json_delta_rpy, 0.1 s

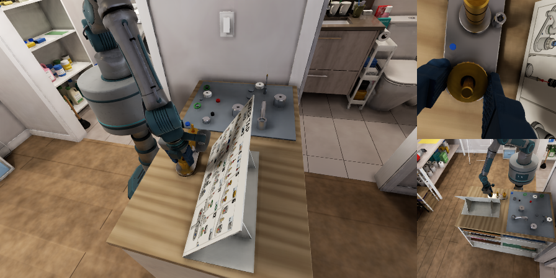R 469 -340 53, 6 23 -97, 100 -8 4, 43. Base. Camera 694 -761 615, -23 68 -70, 97 24 -8

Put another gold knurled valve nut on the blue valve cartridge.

{"arm": {"position": {"x": -0.1, "y": -0.6, "z": 0.0}, "rotation": {"roll": 0.3, "pitch": -0.2, "yaw": -1.4}, "grip": 0.41}}
